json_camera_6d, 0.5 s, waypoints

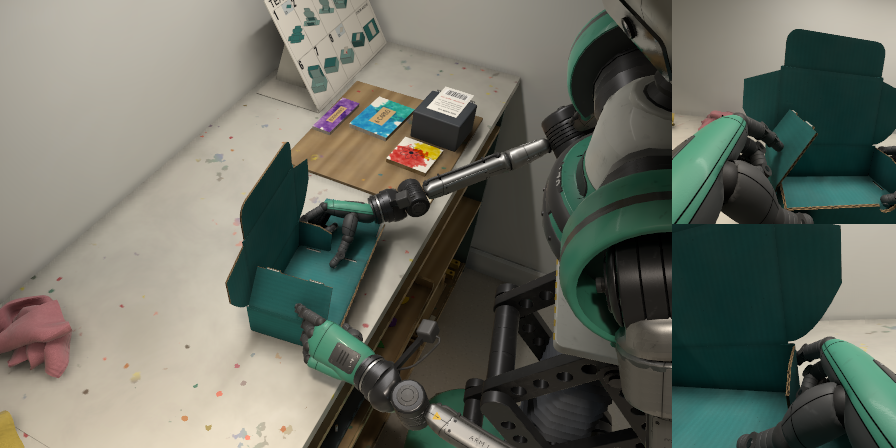R -43 46 1221, -58 82 -3, -82 -58 2, 60, tips 32 -2 124, 16 102 124, 7 44 74, -10 40 66, -21 39 59. L -21 156 1017, -23 -20 95, 85 43 29, 50, tips 15 -2 125, 14 -91 126, 7 -43 72, -10 -41 65, -22 -40 58. Base. Camera 906, 2 -72 -70
{"right": {"position": [-0.043, 0.046, 1.221], "rotation": [-0.003, -0.033, -0.999, -0.817, -0.577, 0.022], "gripper": 0.060, "thumb": [0.032, -0.002, 0.124], "index": [0.016, 0.102, 0.124], "middle": [0.007, 0.044, 0.074], "ring": [-0.010, 0.040, 0.066], "little": [-0.021, 0.039, 0.059]}, "left": {"position": [-0.021, 0.156, 1.017], "rotation": [0.468, -0.881, -0.073, 0.854, 0.429, 0.295], "gripper": 0.050, "thumb": [0.015, -0.002, 0.125], "index": [0.014, -0.091, 0.126], "middle": [0.007, -0.043, 0.072], "ring": [-0.010, -0.041, 0.065], "little": [-0.022, -0.040, 0.058]}, "base": [0.000, 0.000, 0.000]}

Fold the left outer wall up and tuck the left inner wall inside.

{"right": {"position": [-0.041, 0.061, 1.233], "rotation": [0.013, 0.030, -0.999, -0.808, -0.588, -0.028], "gripper": 0.057, "thumb": [-0.004, -0.004, 0.120], "index": [0.018, 0.091, 0.127], "middle": [0.007, 0.043, 0.074], "ring": [-0.010, 0.040, 0.066], "little": [-0.021, 0.039, 0.059]}, "left": {"position": [-0.022, 0.156, 1.019], "rotation": [0.466, -0.882, -0.072, 0.856, 0.428, 0.291], "gripper": 0.048, "thumb": [0.015, -0.003, 0.125], "index": [0.015, -0.087, 0.123], "middle": [0.007, -0.043, 0.072], "ring": [-0.010, -0.041, 0.065], "little": [-0.021, -0.039, 0.060]}, "base": [0.000, 0.000, 0.000]}
